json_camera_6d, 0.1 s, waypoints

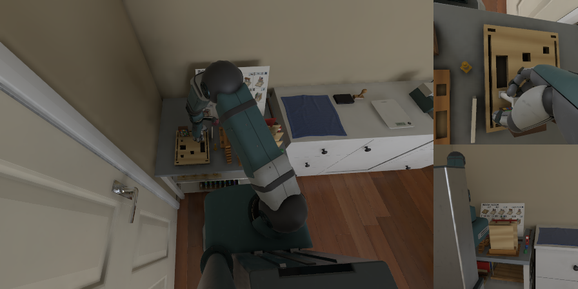R -67 -74 956, 37 -5 93, -52 82 25, 19, tips 17 40 124, 23 73 100, 4 75 104. Base. Head -3 61. Camera 1651, 0 -48 -88
{"arm": {"position": [-0.067, -0.074, 0.956], "rotation": [0.767, 0.577, -0.281, -0.522, 0.816, 0.250], "gripper": 0.019, "thumb": [0.017, 0.040, 0.124], "index": [0.023, 0.073, 0.100], "middle": [0.004, 0.075, 0.104]}, "base": [0.000, 0.000, 0.000], "head": [-0.059, 1.072]}

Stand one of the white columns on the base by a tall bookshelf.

{"arm": {"position": [-0.066, -0.074, 0.955], "rotation": [0.762, 0.582, -0.284, -0.527, 0.812, 0.252], "gripper": 0.021, "thumb": [0.016, 0.038, 0.124], "index": [0.023, 0.074, 0.100], "middle": [0.004, 0.074, 0.105]}, "base": [0.000, 0.000, 0.000], "head": [-0.045, 1.074]}
